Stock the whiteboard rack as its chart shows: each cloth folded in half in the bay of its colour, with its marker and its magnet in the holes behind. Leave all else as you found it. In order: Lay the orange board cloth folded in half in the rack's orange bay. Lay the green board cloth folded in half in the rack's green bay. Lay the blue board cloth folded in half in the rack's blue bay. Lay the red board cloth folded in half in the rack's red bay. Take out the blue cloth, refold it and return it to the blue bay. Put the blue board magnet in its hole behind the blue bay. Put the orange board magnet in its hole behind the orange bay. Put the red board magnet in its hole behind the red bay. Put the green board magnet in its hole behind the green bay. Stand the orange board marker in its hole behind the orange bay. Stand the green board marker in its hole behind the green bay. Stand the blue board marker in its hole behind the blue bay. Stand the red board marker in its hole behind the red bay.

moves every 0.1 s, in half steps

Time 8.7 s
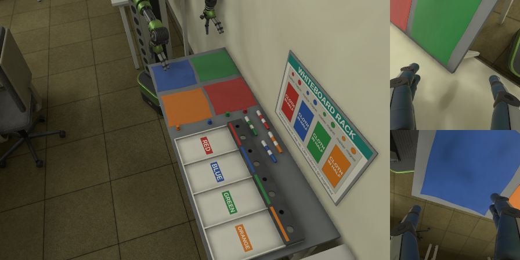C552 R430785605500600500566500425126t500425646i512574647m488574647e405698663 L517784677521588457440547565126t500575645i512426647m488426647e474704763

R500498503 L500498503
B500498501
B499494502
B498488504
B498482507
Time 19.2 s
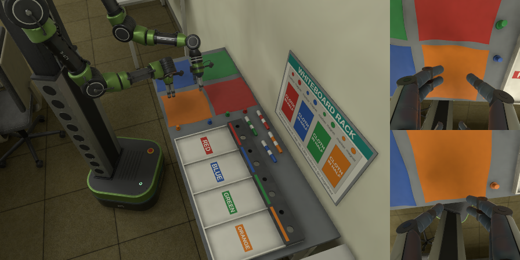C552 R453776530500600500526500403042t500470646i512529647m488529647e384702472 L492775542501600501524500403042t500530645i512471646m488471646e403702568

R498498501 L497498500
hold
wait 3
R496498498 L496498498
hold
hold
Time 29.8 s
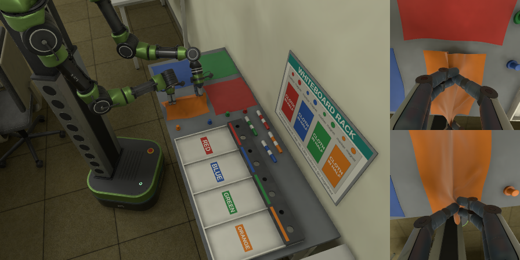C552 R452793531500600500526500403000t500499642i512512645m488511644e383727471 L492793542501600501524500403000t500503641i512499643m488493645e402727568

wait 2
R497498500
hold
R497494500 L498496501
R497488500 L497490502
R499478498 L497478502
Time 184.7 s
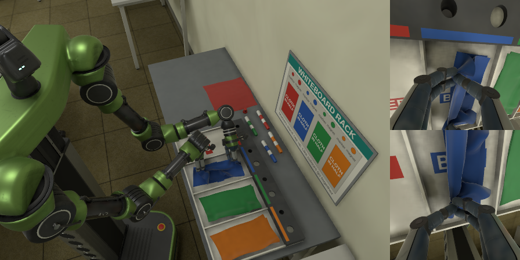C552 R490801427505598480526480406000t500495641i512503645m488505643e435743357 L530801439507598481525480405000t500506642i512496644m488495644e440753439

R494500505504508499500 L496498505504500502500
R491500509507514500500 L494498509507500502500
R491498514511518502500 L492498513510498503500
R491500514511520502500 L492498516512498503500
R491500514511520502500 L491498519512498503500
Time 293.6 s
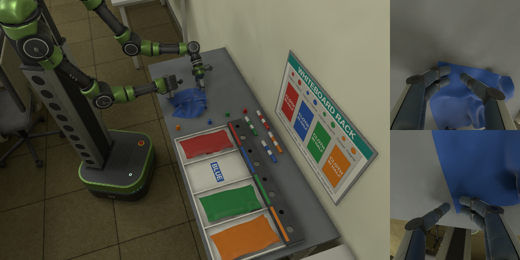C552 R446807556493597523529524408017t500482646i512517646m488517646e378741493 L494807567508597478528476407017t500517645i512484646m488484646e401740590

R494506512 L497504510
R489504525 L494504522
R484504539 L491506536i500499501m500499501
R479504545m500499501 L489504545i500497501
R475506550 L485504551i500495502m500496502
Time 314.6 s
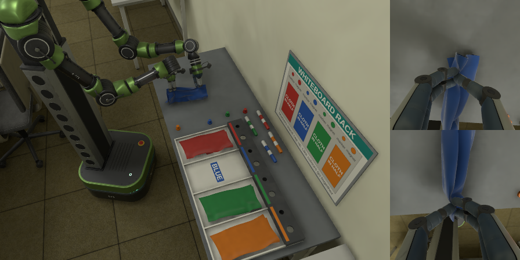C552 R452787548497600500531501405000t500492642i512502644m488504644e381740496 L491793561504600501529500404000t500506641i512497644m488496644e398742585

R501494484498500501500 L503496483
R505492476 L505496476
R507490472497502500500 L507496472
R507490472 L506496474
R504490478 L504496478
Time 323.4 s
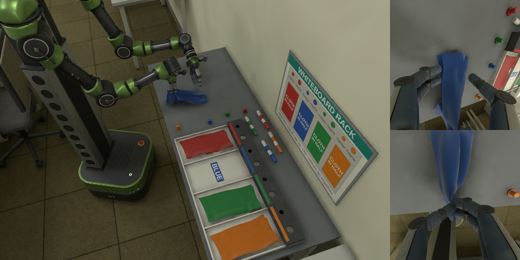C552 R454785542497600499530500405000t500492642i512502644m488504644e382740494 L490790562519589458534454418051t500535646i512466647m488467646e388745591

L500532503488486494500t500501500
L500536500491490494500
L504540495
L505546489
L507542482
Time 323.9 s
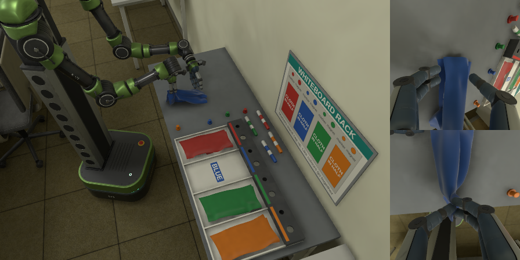C552 R454785542497600499530500405000t500492642i512502644m488504644e382740494 L491797562525585454538448424053t500535646i512465647m488466646e386745591

L508534477
L508522477
L506512481
L502510486
L501510492
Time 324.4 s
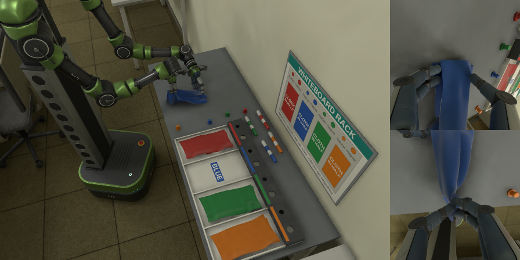C552 R454785542497600499530500405000t500492642i512502644m488504644e382740494 L493803558525585454538448424053t500535646i512465647m488466646e388745590

hold
hold
hold
hold
R499498498 L496502505
R499496498 L495502514m500499501
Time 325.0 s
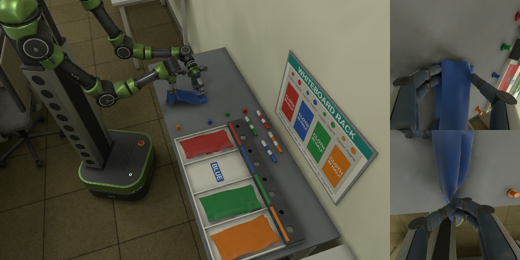C552 R454785542497600499530500405000t500492642i512502644m488504644e382740494 L493804558525585454538448424052t500535646i512466646m488466646e389745590

L492502526
R498496501 L489500535i500498501
R498496501 L485500541i500497501m500496501
L485500541i500496501
L483500542500504500500m500495501
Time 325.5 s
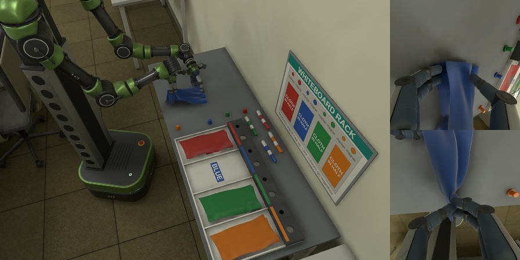C552 R454784542497600499530500405000t500492642i512502644m488504644e382740494 L491804564525585454538447424051t500535646i512468647m488468647e387745592

R497500500 L483500542500510500500i500496501
R497502500 L483502542498516501500i500495500m500494500
R497504502 L483502542501518502500
R497504502 L485502543501516502500
R496506505 L485502543i500495501m500493501
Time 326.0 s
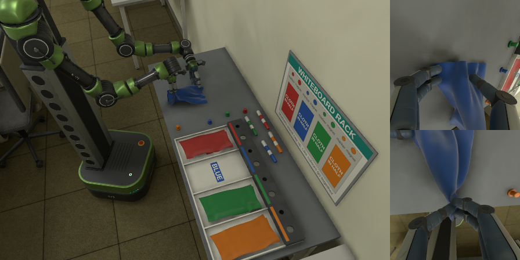C552 R454785542497600499530500405000t500492642i512502644m488504644e382740494 L489804572521585452532447421051t500535646i512467646m488467646e390744594

R493508510 L485502541500506500500i500494501
R491512519 L487502539m500493501
R487516527 L489502540
R488518531500500497500 L492502540i500493501m500492501
R488518531 L494502536
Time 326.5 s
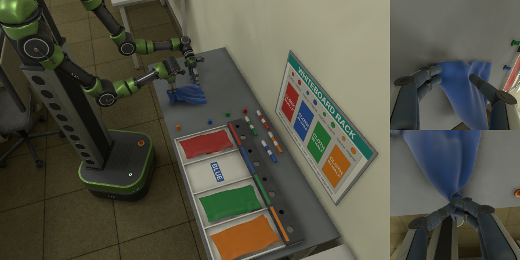C552 R453787545497600499530500405000t500492642i512502644m488504644e381740495 L487804580520585451529447420051t500535646i512467646m488467646e391744597

R488514528 L495502531
R490510524 L496502522m500492501
R492508516502500499500 L499502516i500493501m500491501
Li500492501
R497502502 Lm500491500
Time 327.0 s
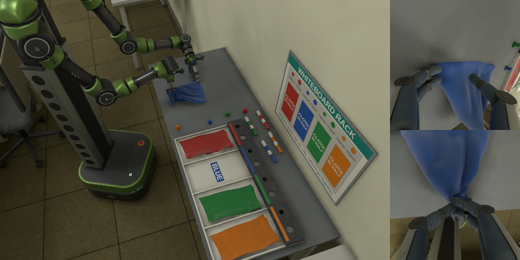C552 R451790551498600499530500405000t500492642i512502644m488504644e380740496 L487804585519585451529447420052t500535646i512467647m488467647e392743598

R498500501 L498504504i500492500
Lm500491500
hold
Lm500491501
Li500492501
R496500505 L498502507
R495502514 L495502516i500491501m500490501
R493504525 L493502528
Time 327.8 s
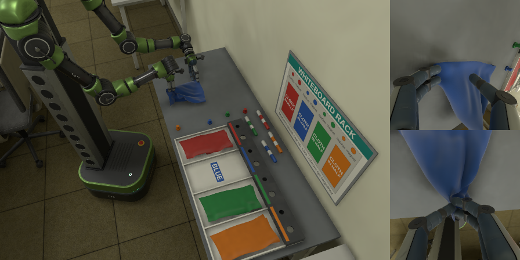C552 R451790552498600500530500405000t500492642i512502644m488504644e380740497 L487804586519585451529447420053t500535646i512466646m488466646e392743599

R491504531 L491502536
R491504536 L491502541
R491506539 L489504545
R492506540 L487504547
R494506539 L487504547m500491501
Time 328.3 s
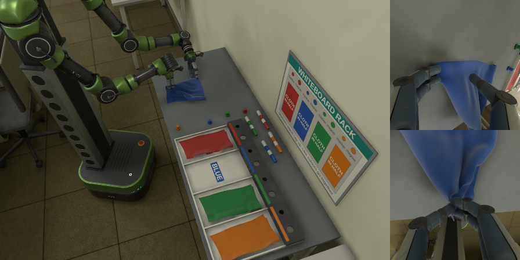C552 R449792559498600499530500405000t500492642i512502644m488504644e381739500 L485804594520585451529447420053t500535646i512466646m488466646e393742602

R491504536 L487504544
R492504533 L488502541
R492504526 L488502534
R493502520 L490502527
R495500514 L493494515i500492501
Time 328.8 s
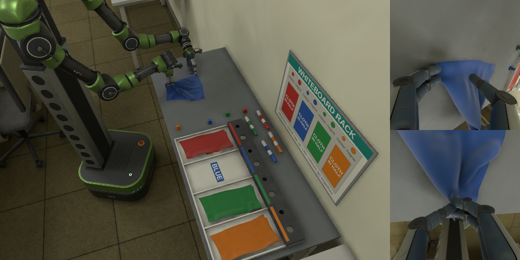C552 R448793566498600499530500405000t500492642i512502644m488504644e382738503 L483804601520585451529447420053t500535646i512465646m488466646e394742604

R496500505 L497478502
L500468490504500502500m500492501
R497502500 L501464477508502504500i500497500
R499502498 L502470466516504505500i500505500m500505500
L504476458525506507500i500507499m500508499
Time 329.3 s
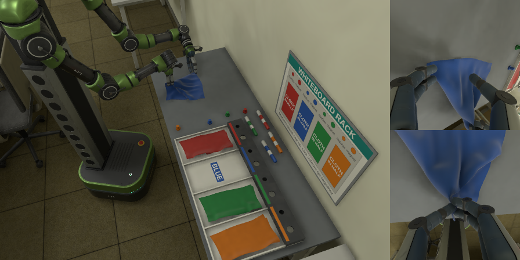C552 R448793567498600499530500405000t500492642i512502644m488504644e382738503 L484799600517587454529451418060t500535646i512459647m488458648e392743602

R500500497 L507482453531506509500
R500500497 L508484450537506513500
L508488447537506513500
R499500498 L508494450535504511500i500501500
R498500497 L507498453534502510500
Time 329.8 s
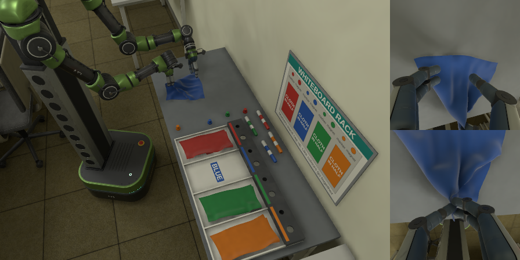C552 R448794567498600499530500405000t500492642i512502644m488504644e382737503 L485797590508597476528475407054t500535646i512465646m488465647e393743596

R498502497 L505502456531500509500
L505504459529500509500
R500502497 L503508460526500508500
L504506468521500505500
R499500498 L504506475515500504500
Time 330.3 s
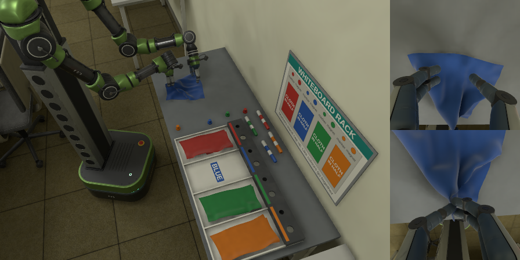C552 R448794566498600499530500405000t500492642i512502644m488504644e382737503 L487798583502600497529496404053t500535646i512465647m488465647e395743592

R497500500 L501502484
R497500500 L500500490506500501500
L498500497
hold
hold
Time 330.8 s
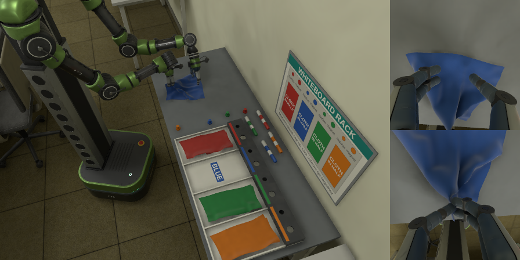C552 R448795566498600499530500405000t500492642i512502644m488504644e382737503 L487798581501600501529501404053t500535646i512465647m488465647e395743590

hold
L498506497t500496500i500504500m500504500
L496512495i500503500m500503500
L494522495500502500500t500486497i500510498m500510498
L492526493503502500500t500496499i500503499m500503499
L492530496t500502500i500500501m500501500
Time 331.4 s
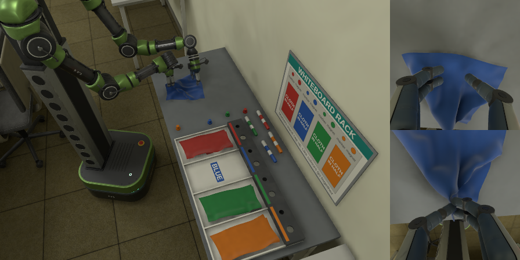C552 R448795566498600500530500405000t500492642i512502644m488504644e382737503 L487802580500600501529501404037t500526644i512472645m488472646e395743590

L492530496i500497501
L495526496m500498501
L496522498
L499516498
L499512498
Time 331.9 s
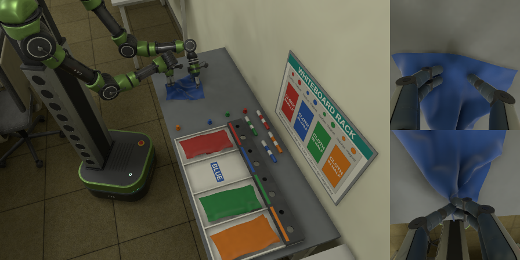C552 R448795566498600500530500405000t500492642i512502644m488504644e382737503 L486807580500600502528502404045t500532645i512470646m488470647e395743590

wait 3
Lt500497500i500504500m500504500
L496506498t500496500m500505500
Li500505500
Lt500496500i500505500
Lt500496500i500505500m500501500
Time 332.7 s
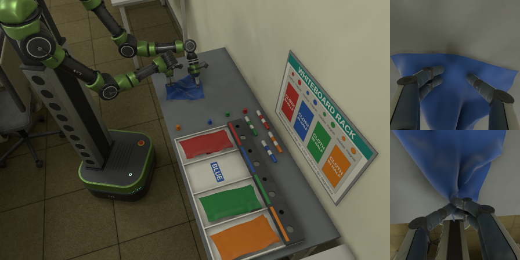C552 R448795566498600500530500405000t500492642i512502644m488504644e382737503 L486808580501600502528502404043t500530645i512471647m488469647e395743590

Lt500496500i500505500
hold
Lt500495500i500501500
Lt500488500
Lt500490497i500509498m500509498
L497508500t500480492i500519495m500518495
Lt500473487i500527491m500525492
Lt500479490m500519494
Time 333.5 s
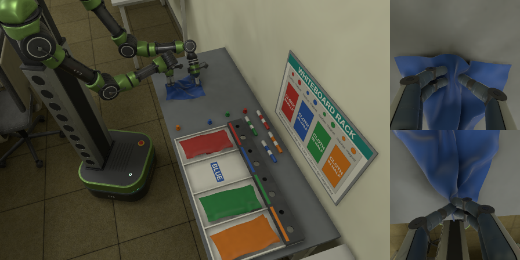C552 R448795567498600500530500405000t500492642i512502644m488504644e382737503 L486808580501600502529502404008t500509639i512483644m488485643e395743590

Lt500487495i500517495m500513497
Lt500491497i500512497m500511497
Lt500490497i500512497m500512497
hold
Lt500491497i500511496
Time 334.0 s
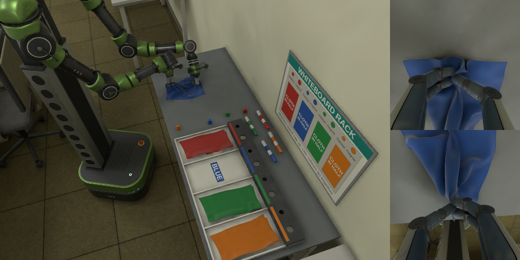C552 R448795566498600499530500405000t500492642i512502644m488504644e382737503 L486808580501600502528502404000t500504639i512491643m488488644e395743590

Lt500494498i500509497m500509497
Lt500495499i500508498m500508498
L496500498t500488494i500514494m500514494
Lt500486493i500515493m500515493
Li500516493m500516493
L496502498t500486493
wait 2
Lm500517493
hold
R498498497 L497498500
R496496498 L497492500t500485492
R495494496 L498484501i500517492
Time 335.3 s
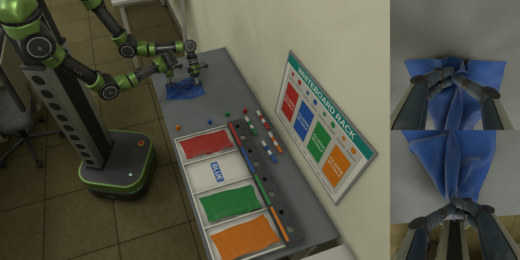C552 R448794566498600500530500405000t500492642i512502644m488504644e382738503 L486808580501600502528502404000t500504640i512491644m488489645e395743590

R495490496500500497500 L500476500
R495488496 L501466502499498498500i500517492
R493486498 L500460500
R494482499502498499500 L500456500
R496480498 L500454500499500498500
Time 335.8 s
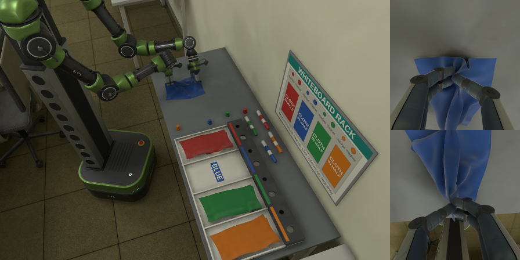C552 R448792566499600500530500405000t500492642i512502644m488504644e381738502 L486801580501600501529501404000t500504640i512491645m488489645e394743590

R496478498502500499500 L500454500500500497500
R496476498500500497500 L499454498500500497500
R495474496 L499452496502500496500
R495472496 L498448494
R495468496 L500446493501500494500
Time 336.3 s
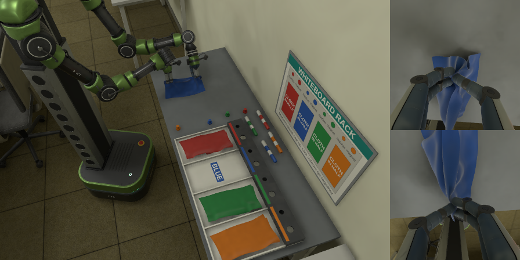C552 R447787566501600500531500405000t500492642i512502644m488504644e380739502 L487792580503600502529501404000t500504640i512491645m488489645e394743590

R496466495502500499500 L500446493501500494500
R498464494 L499446491501500494500
R498462494500500497500 L499446491502500496500
R497460492 L497448490502500496500
R496460491 L497448490502500496500
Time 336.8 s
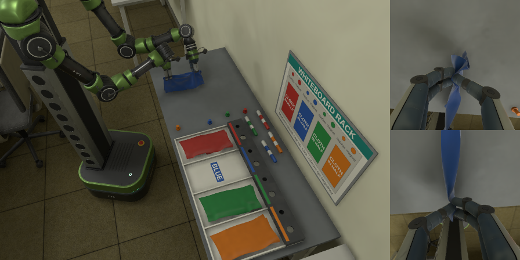C552 R447780565502600501531500405000t500492642i512502644m488504644e380739502 L487781578507600503529501404000t500504640i512491645m488489645e394743589

R497458490 L496450491502500496500
R497458490502502499500 L495450489
R497456490500502497500 L496452488500502497500
R496460488 L496456488500502497500
R497464490 L497462490
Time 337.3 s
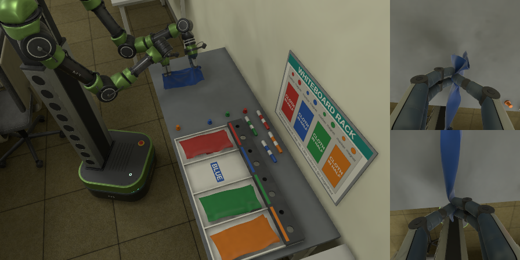C552 R447772563503600501530500405000t500492642i512502644m488504644e380739501 L487771576509600504529501404000t500504640i512491645m488489645e394743589

R497470492 L497468490500500497500
R498476494 L497476492
R498484497 L498484494
R498490497
hold
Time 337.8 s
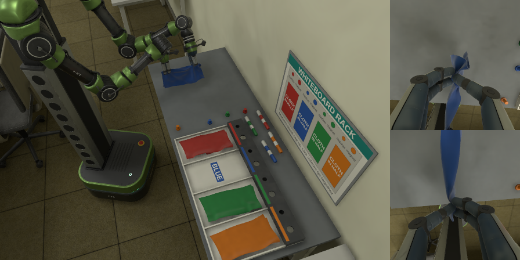C552 R447767562503600501530500405000t500492642i512502644m488504644e381738502 L487767575510599504529501404000t500504640i512491645m488489645e395743589

hold
hold
R499498498502500499500
hold
hold
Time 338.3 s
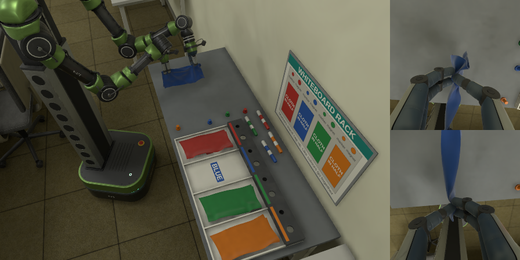C552 R447767562503600501530500405000t500492642i512502644m488504644e381739501 L487767575510599504529501404000t500504640i512491645m488489645e395743588

hold
R496500498
hold
hold
hold
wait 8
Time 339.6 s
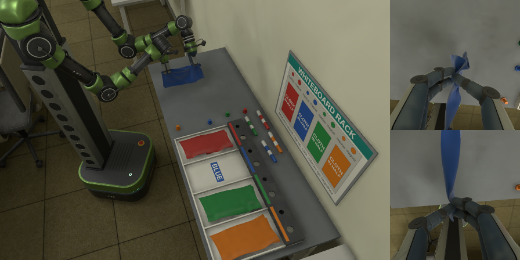C552 R447767562503600501530500405000t500492642i512502644m488504644e381739501 L487767575510599504529501404000t500504640i512491645m488489645e395743589

B502496500
B506488500
R499498496 B510480500
B514473500
B517466501
